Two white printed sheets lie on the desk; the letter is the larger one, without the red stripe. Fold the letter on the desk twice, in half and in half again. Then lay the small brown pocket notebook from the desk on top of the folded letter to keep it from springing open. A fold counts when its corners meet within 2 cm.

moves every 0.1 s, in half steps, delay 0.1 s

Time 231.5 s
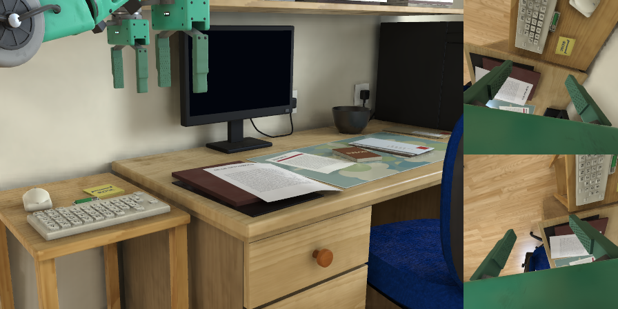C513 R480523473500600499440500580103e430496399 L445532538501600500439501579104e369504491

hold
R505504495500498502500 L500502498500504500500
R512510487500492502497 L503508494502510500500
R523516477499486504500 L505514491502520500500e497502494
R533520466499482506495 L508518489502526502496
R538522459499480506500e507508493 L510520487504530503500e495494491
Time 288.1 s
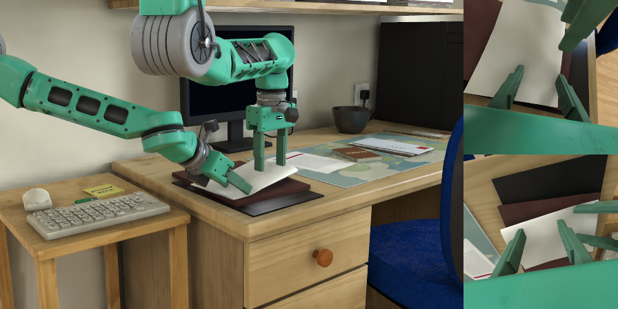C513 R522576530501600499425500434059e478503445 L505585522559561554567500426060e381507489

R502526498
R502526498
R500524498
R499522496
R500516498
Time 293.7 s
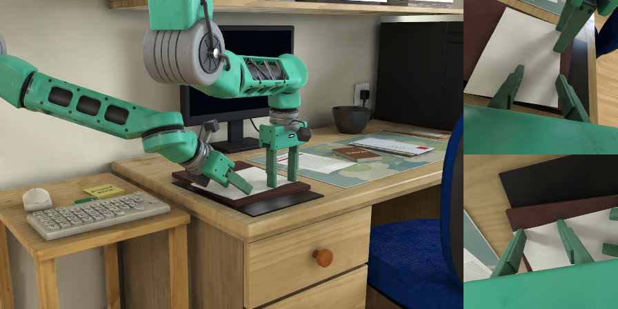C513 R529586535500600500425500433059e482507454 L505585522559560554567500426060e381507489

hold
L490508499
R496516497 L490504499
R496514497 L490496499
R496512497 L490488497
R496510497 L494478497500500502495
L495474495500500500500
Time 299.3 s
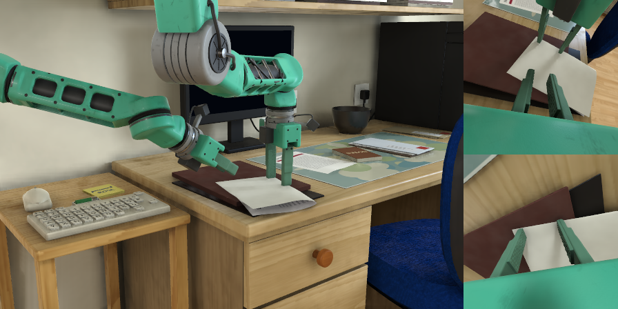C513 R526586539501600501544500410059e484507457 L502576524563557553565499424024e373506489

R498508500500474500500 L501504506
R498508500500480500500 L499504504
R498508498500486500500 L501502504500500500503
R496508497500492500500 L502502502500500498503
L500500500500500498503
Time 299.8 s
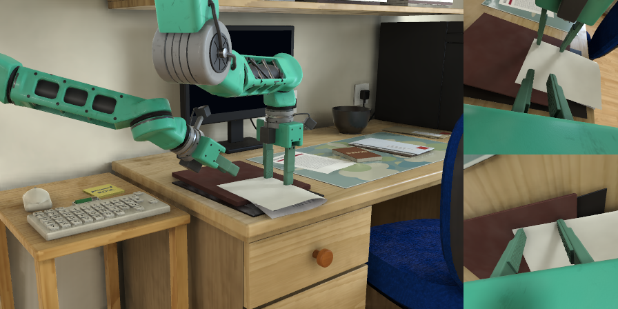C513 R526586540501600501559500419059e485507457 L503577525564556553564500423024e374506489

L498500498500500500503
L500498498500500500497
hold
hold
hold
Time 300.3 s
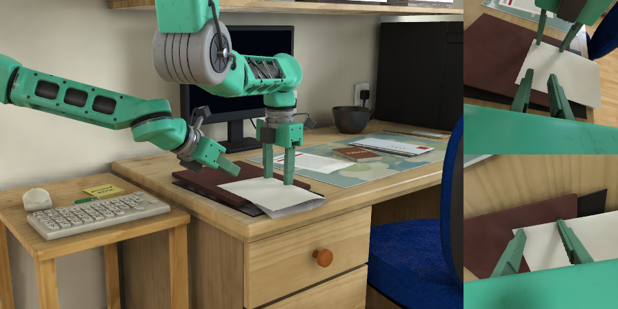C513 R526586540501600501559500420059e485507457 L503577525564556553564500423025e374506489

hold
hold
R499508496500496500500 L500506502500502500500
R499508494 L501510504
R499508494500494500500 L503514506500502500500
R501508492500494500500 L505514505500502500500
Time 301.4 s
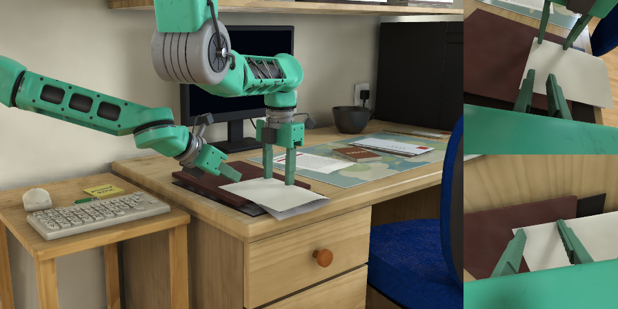C513 R527586539501600501565500424058e484507457 L504582527565556551562500421022e376507489

R499508494500498500500
L500500498
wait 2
L500502498
L498510498
L496518497498502500500
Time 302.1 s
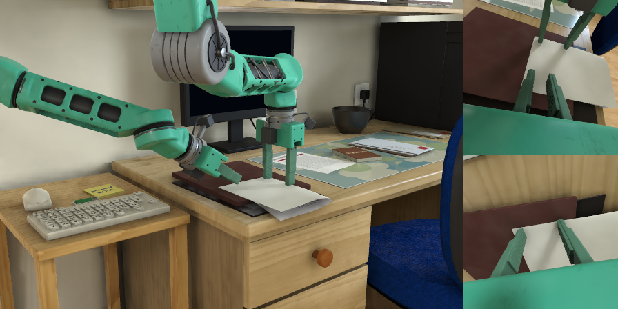C513 R527586539501600501565500424058e484507456 L504583528565556551561500421022e376507489

L496520497
L498516498
L500512498
L498512498
L496512497500500500500
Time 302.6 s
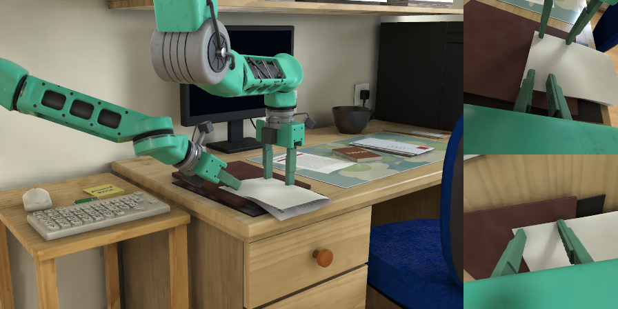C513 R527586539501600501565500424058e484507456 L504586527566556550561499421022e377508489

hold
R499508494
hold
hold
hold
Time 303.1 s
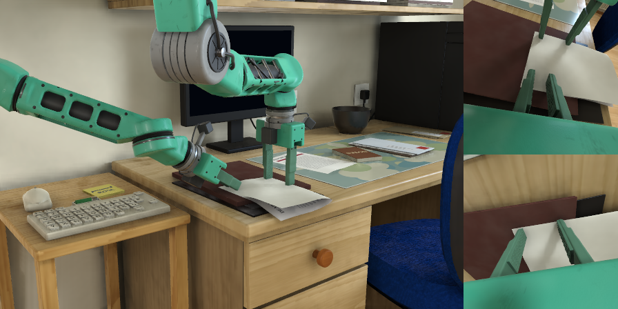C513 R527586539501600501565500424058e484507456 L504586527566555550561500421022e377508489

R499498494
R499484492
R501468490500502500500
R506458489502504502500
R508464485507504507500
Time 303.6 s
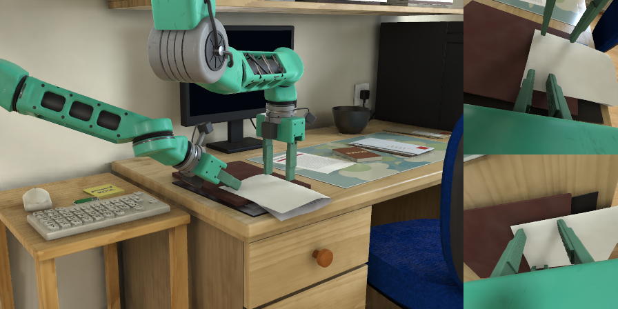C513 R527582537501600501565501424059e483506455 L504586527566555550561500421022e377508489

R509472481513502510500
R512478469516502514500
R517480462518502516500
R524482457520502517500
R526484453522502517503
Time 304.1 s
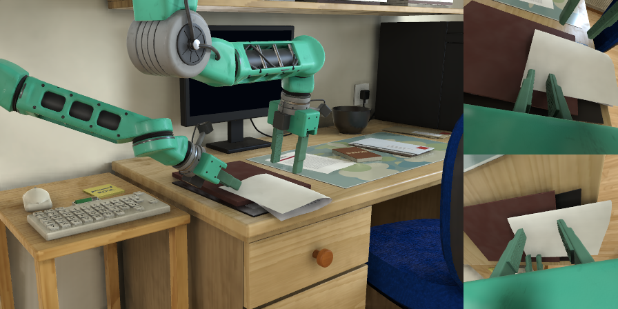C513 R530575531489598514562518423059e476504453 L504586527567555550561499420022e377508489

R529486449522502517503
R529490451520502517503
R524494457518502516503e487514539
R522498458520502517497e497530540 Le504496501
R517500462520502517500
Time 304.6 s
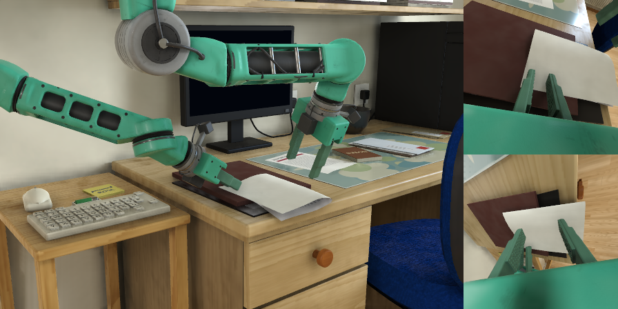C513 R537572519475591533556541428062e468503460 L504586527567555550561499420022e377508489

R519500464520502517500
R517506464520500517500
R517510464522500517500
R517512466522500517500
R514512468522502517500
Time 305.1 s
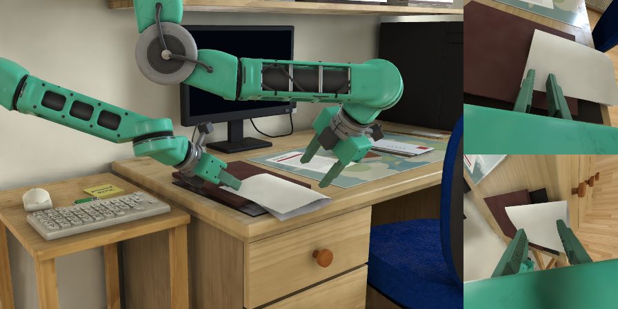C513 R542573509463578550547563438057e473508469 L504586527567555550561499420022e377507489

R512512469520502517500
R512514471520500517503
R509514475520500515503
R507516479522500515503
R503518480522500517503
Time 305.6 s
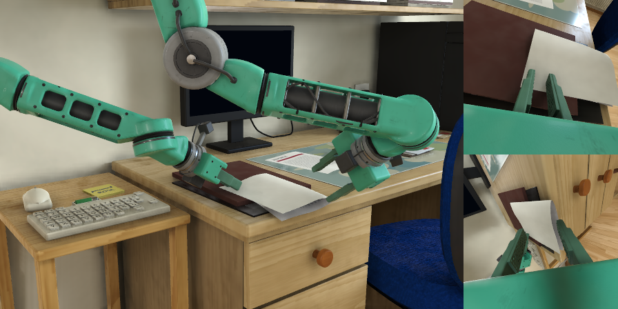C513 R545576502453561564536580451057e485510472 L504586527567555550561499420022e377507489

R504518482522500517495
R504520484520500517500
R502524486520500517500
R500526488520500515505
R500524488519500513500
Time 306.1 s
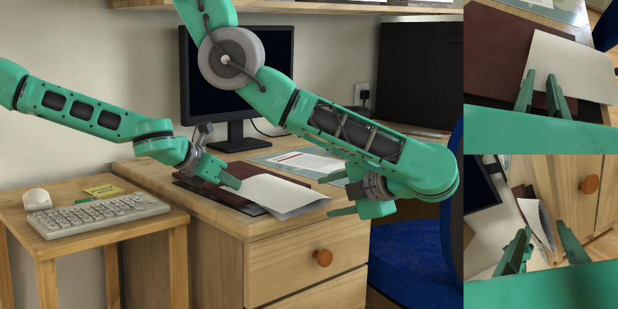C513 R546582498445539574522592468055e500510470 L504586527567555550561499420022e377507489

R497520492515500510500
R497516494509500507500
hold
hold
R500500498500500500500
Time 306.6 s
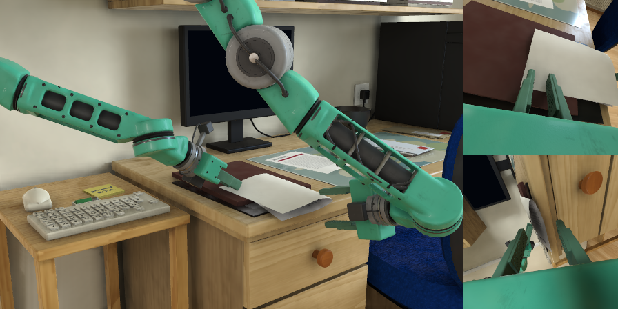C513 R546586497443527577516596478055e512509467 L504586527567555550561499420022e377507489

hold
hold
hold
hold
R495502505
R488502513
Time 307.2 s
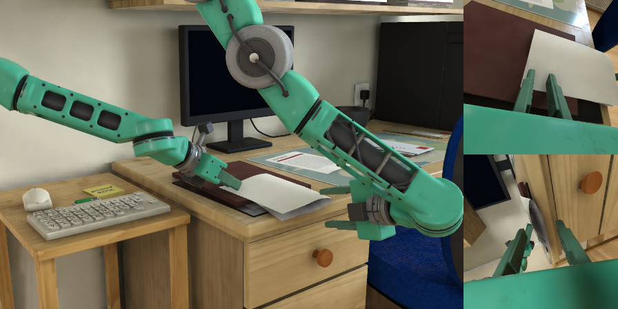C513 R546586497443527577516596478055e512509467 L505586527567555550561499420022e378507489

R481502522
R476502527
R476502531
R476502529
R481502524
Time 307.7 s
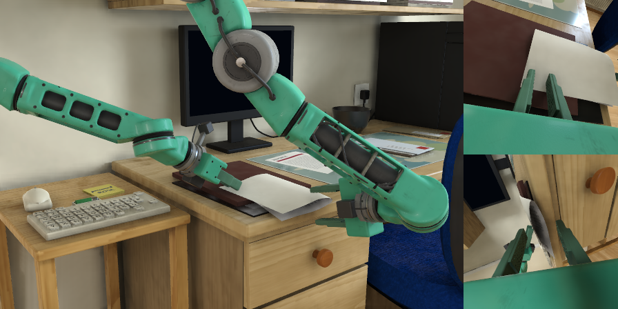C513 R541586502443527577516596478055e506511469 L504586527567555550561499420022e378507489

R486500518500502500492
R493492509
R495484505500500500485
R496480503
R495480505500500500464
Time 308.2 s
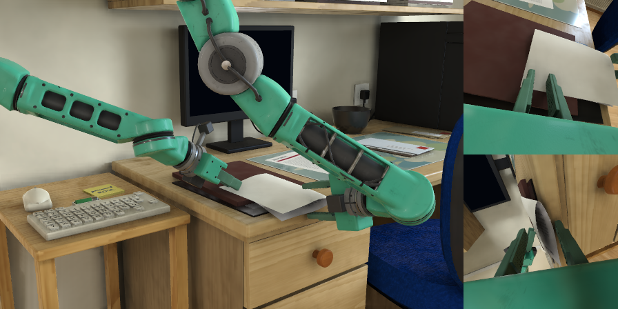C513 R538585506443527578516596478048e500512471 L505586527567555550561499420022e378507489

R493486505
R495494505502500500466
R495500505
R495502505
hold
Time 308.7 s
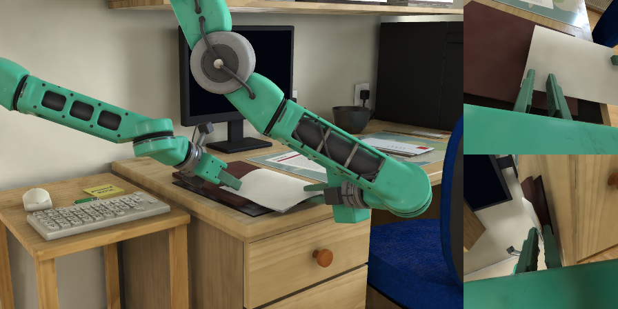C513 R537582508443527578516596478007e497512471 L505586527567555550561499420022e378507489

R498500502
hold
hold
hold
hold
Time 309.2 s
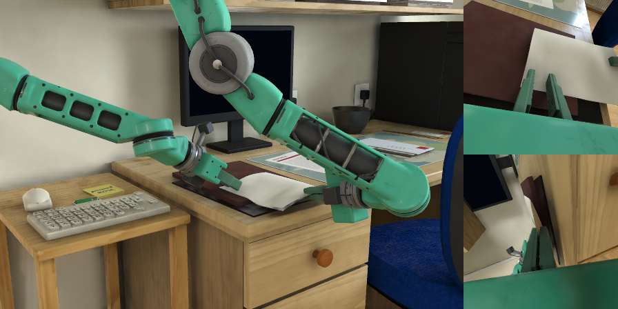C513 R537582508443527578516596478001e496512471 L505586527567555550561499421022e378507489

hold
R498498500494500497500
R498494500489498494500
R498488500485498490500
R500484502482500486500
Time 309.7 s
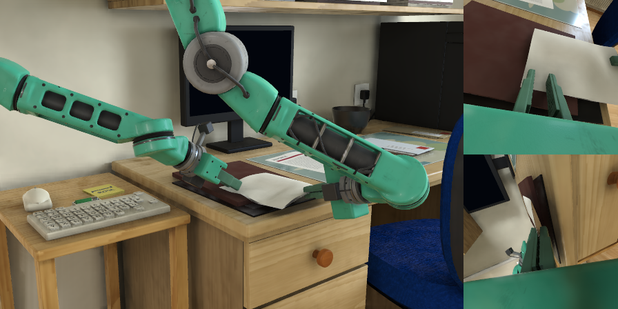C513 R536581508444532576519595473001e494512471 L505586527567555550561499421022e378507489

R498484502478500483500
R498486502476498483500
R497486504476498483500
R497486504476500483500
R497486504476500483500
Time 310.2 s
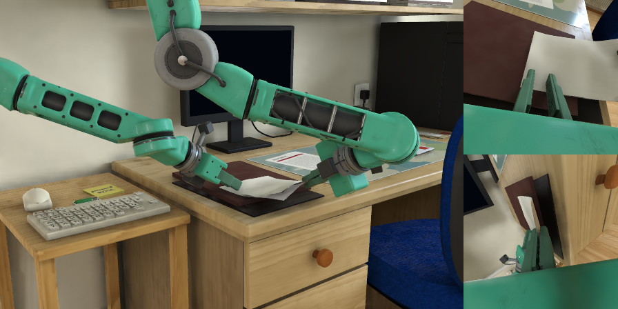C513 R536577509450555567533583455001e481510472 L505586527567555550561499421022e378507489

R497486504476500483500
R497486504476500483500
R496488503476500483500
R496490503476500481500
R495490505476500481500
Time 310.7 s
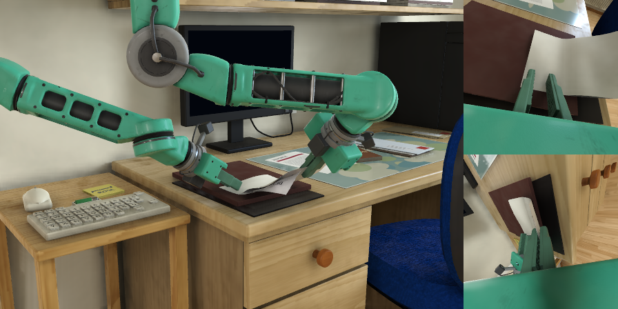C513 R535573511461576553545565439001e470509470 L505586527567555550561499421022e378507489

R495490505476500483500
R496492503476500483500
R496492503474500481500
R496492503476500481500
R496492503476500483500
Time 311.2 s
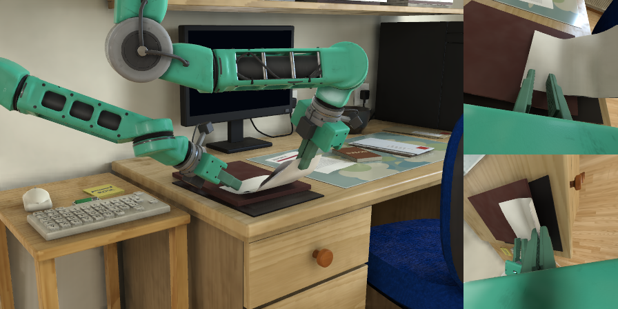C513 R534571512475591534554542427001e462506463 L505586527567555550561499420022e378507489

R495492505476500483500
R497492506476500481500
R495492505474498481500
R496494503474500481500
R495494505476500483500
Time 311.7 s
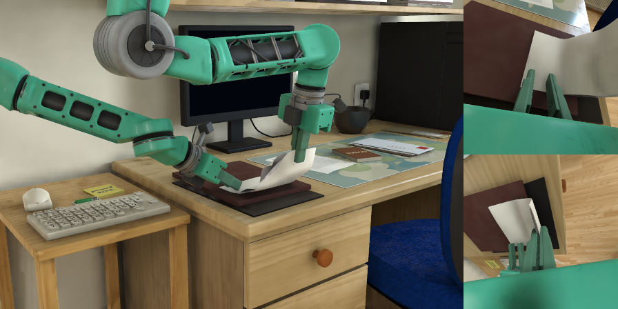C513 R533569514491599513559516421001e462504452 L505586527567555550561499420022e378507489

R496498503476500483500
R496498503474500482500
R496500503474500482500
R496500503476498483500
R496500503478498483500
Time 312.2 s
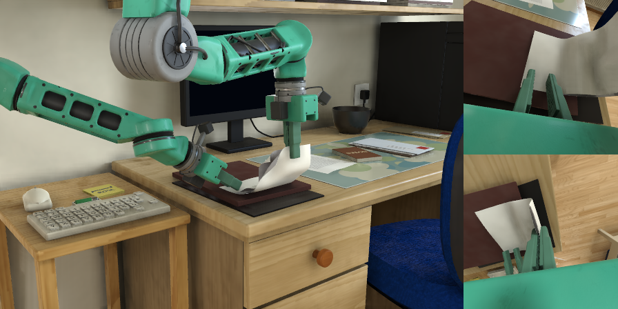C513 R532569515507599492559489420001e471505445 L505586527567555550561499420022e378507489

R497502504478500485500
R497502504481500487500
R498502502487500490500
hold
R500500500
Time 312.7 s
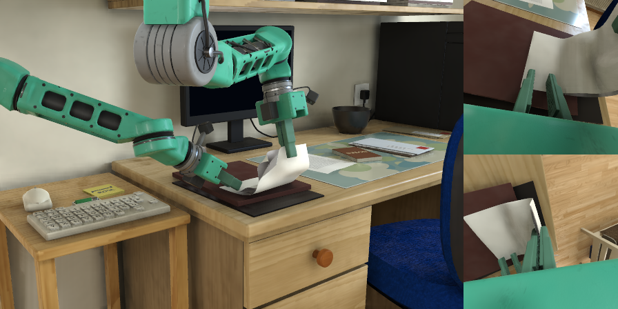C513 R531569516519595477557470424001e480506446 L505586527567555550561499420022e378507489

hold
hold
hold
R496502503498500500500
R493504509494500497500
R488504515493500495500
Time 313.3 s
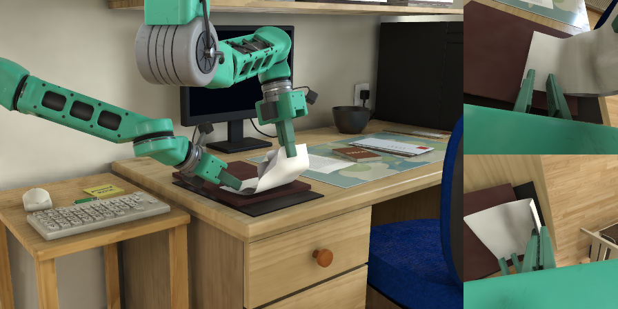C513 R531569516519595476557470424001e480507446 L505586527567555550561499420022e378507489

R486504516493500495500
R486506518491498495500
R485508520489498492500
R485508520487500490500
R486508516487500490500
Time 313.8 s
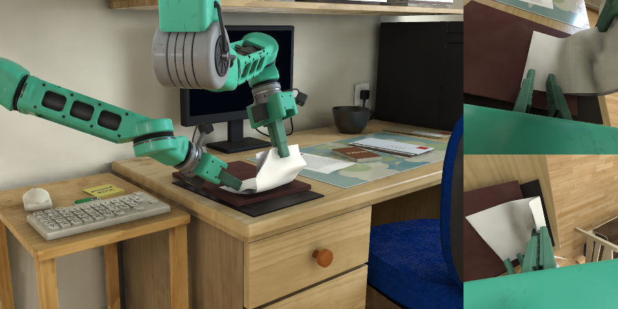C513 R528570521525592469555461426001e486508451 L505586527567555550561499421022e378507489

R488508515487500492500
R491506511489498492500
R493506509493498495500
R493506505495500495500
R496504503496500497500
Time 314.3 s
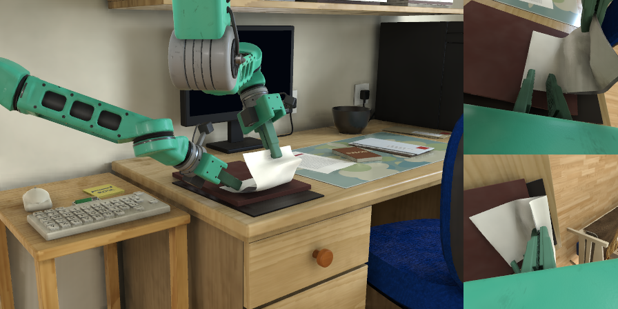C513 R525572524532586460551449431001e489510457 L505586527567555550561499421022e378507489

hold
hold
R498502500498498500500
R496502503496498499500
R493502509494500497500
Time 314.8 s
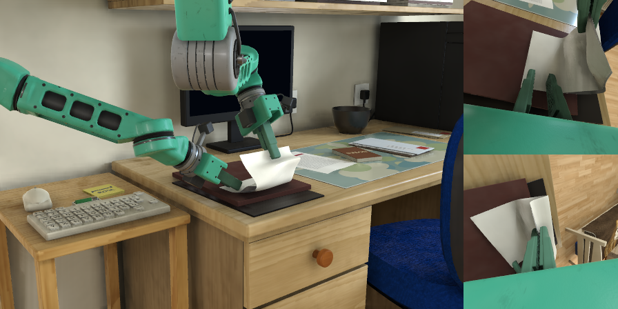C513 R524572525533585459550447432001e490510459 L505586527567555550561499420022e378507489

R490500513493500495500
R486500516491500495500
R486500518489498494500
R486500518491500495500
R486500516493500495500
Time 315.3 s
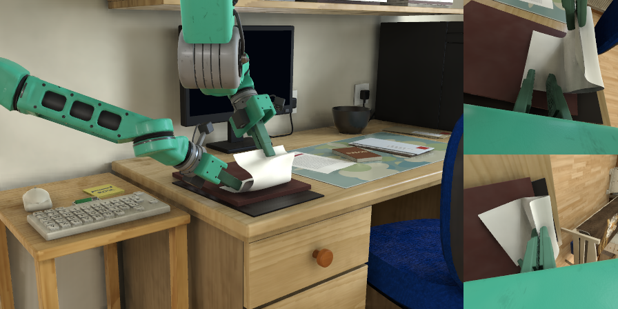C513 R522572529537580453548440436001e492510465 L505586527567555550561499421022e378507489

R491500511493500495500
R493498509
R496500503
hold
R498500498498500500500
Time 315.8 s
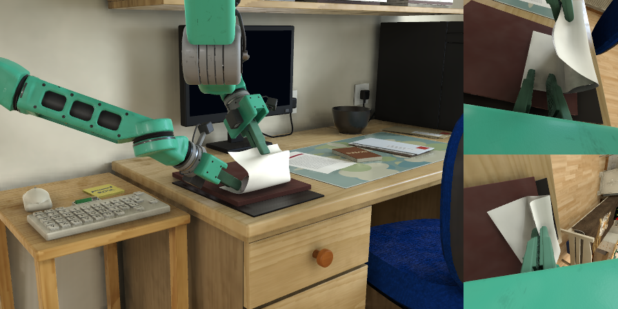C513 R519572532540576449546435439001e492509471 L505586527567555550561499420022e378507489

R500500500
hold
hold
R498504500498500498500e499490504 Le500502500
R498508500496500497500e501490510
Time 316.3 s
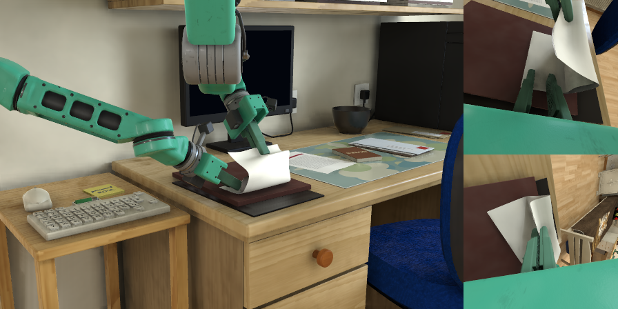C513 R519572532540576448546435440001e492509471 L505586527567555550561499420022e378507489

R496512501495500495500e500492518 Le500502500
R496516503493500495500e501496522 Le500504500
R495518505491500493500e500496528 Le500504500
R496520503491500495500e500496528 Le500504500
R498516502493500495500e499496522 Le500504500
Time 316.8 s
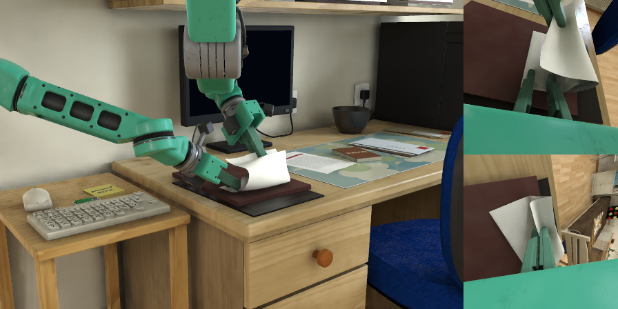C513 R519575533544571444542429443001e492507476 L505586527567555550561499420022e377508489

R498512500494500497500e500496514 Le500504500
hold
hold
hold
R503496496505500505500
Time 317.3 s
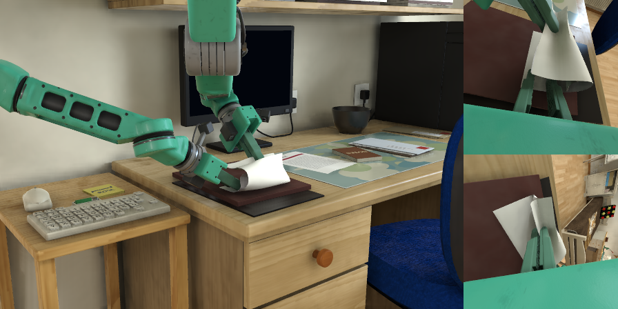C513 R518577533546567442540426446001e492506480 L505586527567555550561499420022e377508489

R503488496509500507500
R503478494515500512500
R501472496518500514500
R501470496522500517500
R503474494524500519500
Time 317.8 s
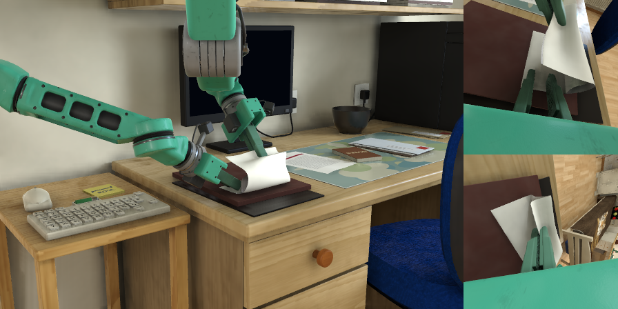C513 R518573533540576449545435439001e492506473 L505586527567555550560499420022e377508489

R505476493526500519500
R505480493526500519500
R505484491524500517500
R508486489524500517500
R508490487526500519500
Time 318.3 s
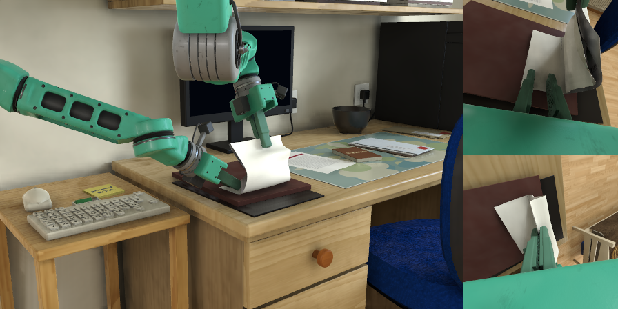C513 R520567531526591468555459427001e490506459 L505586527567555550560499420022e377508489

R510492487526500519500
R510498485526500519500
R510500483526500519500e477498477 Le506494501
R513502481526500519500
R515500480526500518500
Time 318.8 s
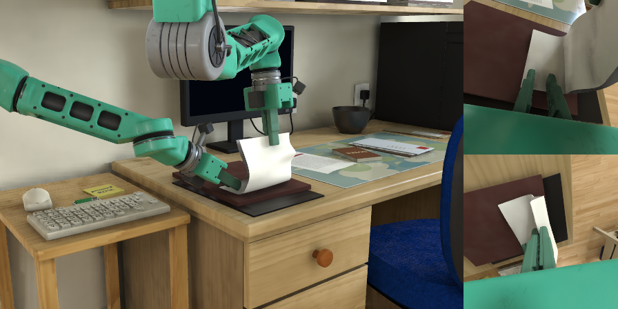C513 R522565527509599489560486421001e482505448 L505586527567555550560499420022e377508489

R513502477524502517500
R513500479522502515500
R512500483519500513500
R510500487513498510500
R505502493
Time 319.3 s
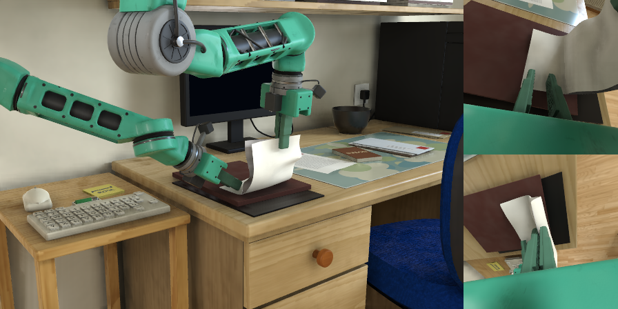C513 R526565522494599509559511420001e470502445 L505586527567555550561499420022e378507489

R503500496502500502500
hold
hold
hold
hold
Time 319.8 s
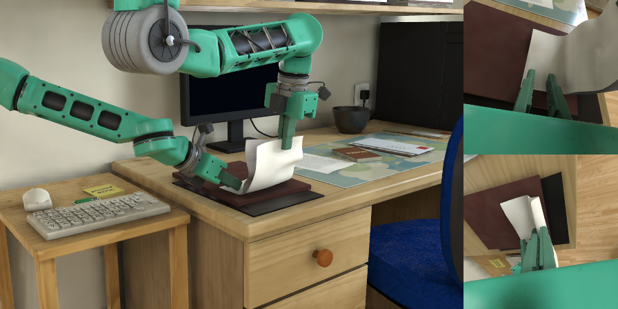C513 R527565521492599512559515421001e468502447 L505586527567555550561499420022e378507489

hold
hold
R503504494506500503500
R508508489509500507500
R510512483515500512500
